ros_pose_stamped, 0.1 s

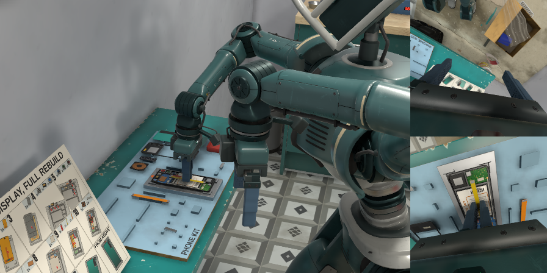R 369 -286 825, 0 0 -100, 35 94 0, 7. L 307 282 1098, 0 0 -100, 0 100 0, 110. Base. Camera 456 1147 1625, -8 -90 -43, -100 7 4
right_pose: {position: {x: 0.3686, y: -0.2862, z: 0.8253}, orientation: {x: 0.175, y: 0.984, z: 0.000, w: 0.000}}
right_gripper: {position: 0.0071}
left_pose: {position: {x: 0.3066, y: 0.2820, z: 1.0982}, orientation: {x: 0.000, y: -1.000, z: 0.000, w: 0.000}}
left_gripper: {position: 0.1100}
base: {forward: 0.0000, left: 0.0000, turn_left: 0.000}

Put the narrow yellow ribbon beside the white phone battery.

right_pose: {position: {x: 0.3686, y: -0.2862, z: 0.8223}, orientation: {x: 0.176, y: 0.984, z: 0.000, w: 0.000}}
right_gripper: {position: 0.0045}
left_pose: {position: {x: 0.3065, y: 0.2820, z: 1.0983}, orientation: {x: 0.000, y: -1.000, z: 0.000, w: 0.000}}
base: {forward: -0.0001, left: 0.0000, turn_left: 0.000}
